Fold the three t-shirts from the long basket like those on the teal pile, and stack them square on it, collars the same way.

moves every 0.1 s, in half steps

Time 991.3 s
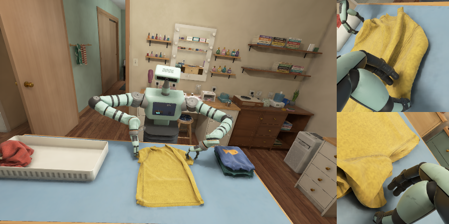C524 R464672459498600501525501403040t513513605i518566605m503565605e388603492 L559672450498600501599502489034t513484604i518437606m503437605e626617507

R499522502 L499522502
R499518502 L499518502
R499510502 L499508502
L501508503
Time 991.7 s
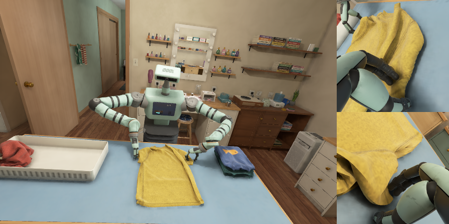C524 R464676459498600500525501403040t513513605i518566605m503565605e388606492 L558676450497600500599503489033t513484604i518438605m503438605e625619507

Rt500501500 Lt500499500i500501500
Rt500508499i500495500m500497500 Lt501492499i500505499m500502500
Rt501515498i500490499m500495499 Lt501485497i500509499m500504500
Rt501520496i500487498m500493499 L502506501t501481495i500512498m500506499
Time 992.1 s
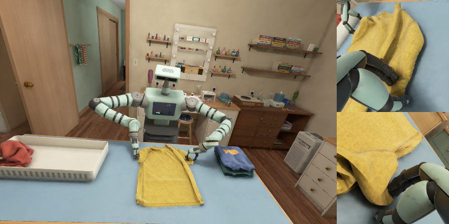C524 R464676459498600500525500403033t513519604i518564605m503563605e388606492 L558676450497600500599503489024t513477604i517441604m503440604e625620507

Rt501517496i500487498m500493499 Lt501485496i500512498m500506499
Rt501512497i500488498m500493499 Lt501490497i500510498m500505499
Rt500507498i500491498m500493499 Lm500504500
Rt500505499i499494499 Lt500495499i500506499m500503500
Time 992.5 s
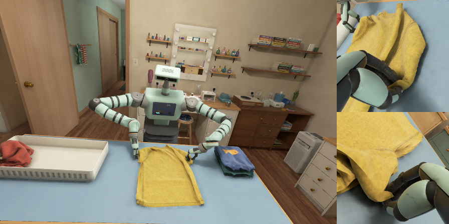C524 R464676459498600500525500403004t514536600i518550603m503555603e388607492 L558676450497600501599503489003t514464600i518450603m503447603e625620507

Rt500504499i499495499m500495500 Li499507498m500503500
Rt500505499i500495499m500496500 Lt501494498i499507498m500503500
Rt500506498i500494498m501496499 Lt501493498i500508498m500504500
Ri500493498m501496499
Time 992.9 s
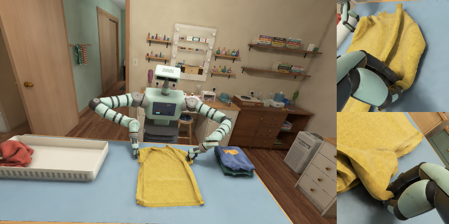C524 R464676459498600500525501403000t514537601i518549603m503550603e388606492 L558676450497600500599503489001t513464601i517451604m503450603e625620507

Rt501507498i500492498m500497500 Lt501492497i500509497
Lt501491497i499510497m500504499
Rm500498500
Rt501508497i499491497m500498500
Ri499490497m500498500 Lt501490496m501504499
Rt501509497 Li500511496
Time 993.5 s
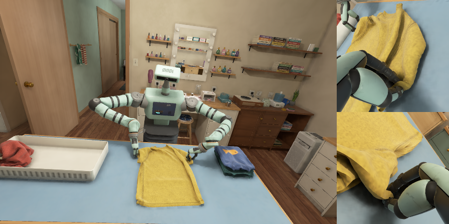C524 R464676459498600500525500403000t514537601i518549604m504545603e388606492 L558676450497600500599503489000t514464602i517451604m504451604e625620507

R501502503m500499500 Lt501489496
Rt501510496i499489497m500499500 Lm500504498
Ri499489496m500498499
R499496504500494500500t501511495 L507500505501496498500m500505498e508506501
R494482504500486500500i499488496 L511486509501490498500
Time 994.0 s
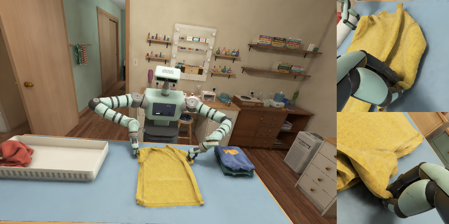C524 R463676460498600500528500404000t513537602i517548605m504543602e388607492 L559676451498600501600502492000t514464602i518452605m504451604e626620507

R490470503500480500500m500499500 L513472512500486500500
R490462504500476500500 L514464514500486500500
R488464508500476500500t502512495m500499500 L512464518500486500500t501488495
R489464506500478500500m500498500 L509464515500484500500i499511496
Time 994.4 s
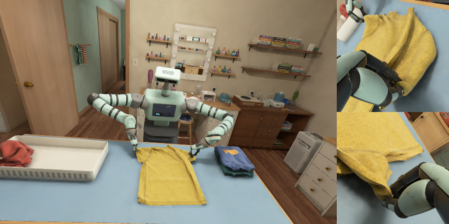C524 R460668460498600499545500411000t513537602i516548605m504543603e383600499 L562668453498600500600502503000t514464602i518452605m504452604e630615512

R485474505502476501500i500488495 L514474512500484500500
R481490505502474501500t502513495 L523488513500482500500
R478498506500472500500i500487495 L527496518500478500500i498512495m500505498
R476498505500470500500 L529498520502478501500
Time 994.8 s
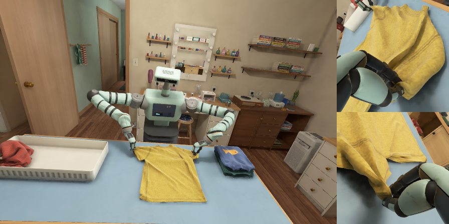C524 R455666461498600500562501422000t513537603i516549605m503542603e380596506 L568666456498600500598502519000t513464602i517452605m504452604e633610519

R474498505500470500500 L528498522502478501500
R474498505500470500500t502513494m500499499 L528498522500478500500
R481498503500476500500 L524498516500484500500
R493498501 L510498508500492500500
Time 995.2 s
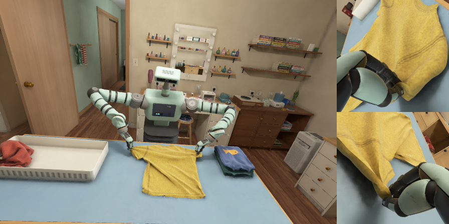C524 R450666461498600499576500435000t513537603i516549605m503541602e378594512 L574666460498600500595502532000t513464602i517452605m503452604e636605527

hold
hold
R499498502
L501498503
hold
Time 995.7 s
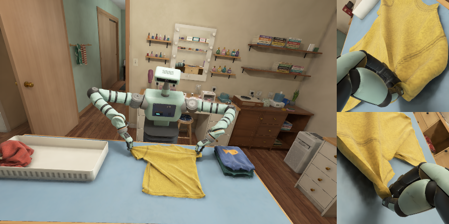C524 R450666461498600499576501435000t513537603i517549605m503541602e378594512 L574666460498600500595502532000t513464602i517452605m503452604e636605528

hold
hold
hold
R497510503500510500500 L500508500500510500500
R497522503500520500500 L501520496500520500500
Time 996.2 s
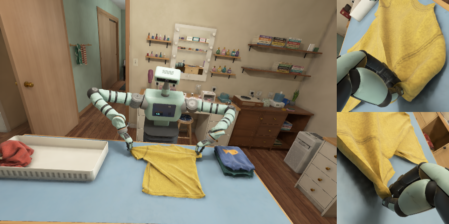C524 R450668461498600499572501431000t513538603i517549605m503541602e378594512 L574668460498600500596502527000t513464602i517452605m503452604e636606527

R496526500500522500500 L502524494500522500500
R496524500500520500500m500499500 L501522496500520500500
R497514503498512499500t501508497i501490496m500502501 L501512498500512500500t501492497i501508497m500503499
R497502501498504499500t500498500i501497499m500506502 Lt500501500i501502499m500499500
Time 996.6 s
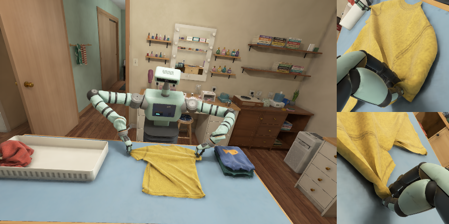C524 R450673461498600499564500423000t514537603i518549605m503542603e378597510 L574672458497600500599502516000t513465603i517452605m503452605e635611523

R499496502t499491502i501502500m500509503 L501498503t500507502i501498501m500497501
Rt499490502 Lt500508502i500497501
Rt499491501i500503500m500504501 Lt500507502
Rt500496500 Lt500503501
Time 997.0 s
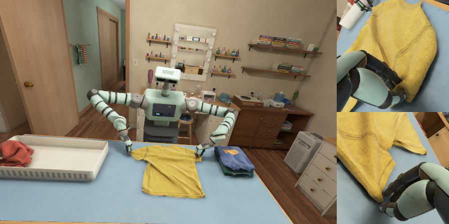C524 R450672461498600499564500423011t512527604i518551605m503550605e378597510 L574672458498600500599502516011t513472605i518449606m503449605e635611524

R499498502t500499500
Rt500498500i500502500m500503500 Lt500501500i500498500m500498500
Rt500495500i500505500m500506500 Lt500505500i500495500m500495500
Rt500496500 Lm500495500
hold
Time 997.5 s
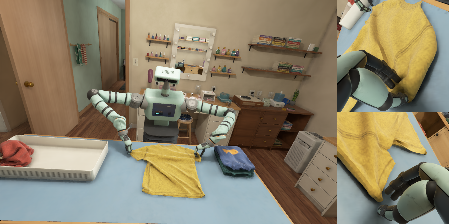C524 R449672461498600499564500423020t512523604i518556605m503556605e378597510 L574672458498600500599502516020t513477605i518445606m503445605e635611524

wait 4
Rt500497500i500502500m500502500 Lt500501500i500499500m500499500
Rt500494500i500505500m500505500 Lt500505500i500494500m500495500
hold
hold
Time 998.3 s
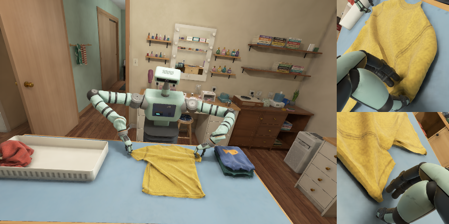C524 R449672461498600499564500423029t512519604i518560605m503560605e378597510 L574672458498600500599502516028t513481605i518440606m503440605e635611524

hold
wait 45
Rt500497500i500503500m500503500 Lt500501500m500499500
Rt500495500i500506500m500505500 Lt500506500i500495500m500494500
R497496503m500505500
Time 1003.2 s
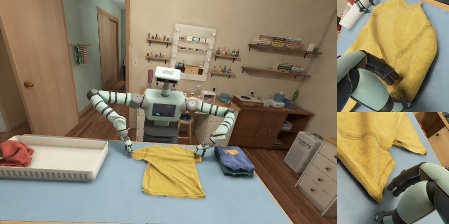C524 R449672461498600499564500423038t512514604i518565605m503565605e378597510 L574672458498600500599502516037t512485605i518436606m503436606e635611524

hold
R499498502
hold
R499496502 L504496501
R490486503 L510486502
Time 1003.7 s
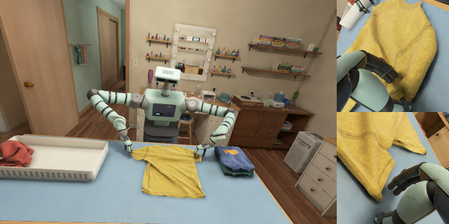C524 R449672461499600499564501423042t512513604i518567605m503567605e377597511 L574672458498600500599502516042t512488605i518434606m503433606e635611524

R482478501 L516474504
R475474503 L519470506
R477474504 L519470506
R488470504500496500500 L513470505500494500500
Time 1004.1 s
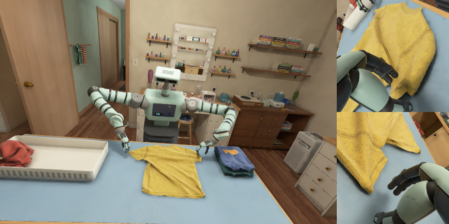C524 R444667461499600499564500423042t512513604i518567605m503567605e376593517 L579666459498600500599502516042t512488605i518434606m503433606e636607527

R496466505500494500500 L505470504500488500500
R500464504500494500500 L502468505500486500500
R502464505500492500500 L501468507500484500500
R501464507500492500500 L501468507500484500500
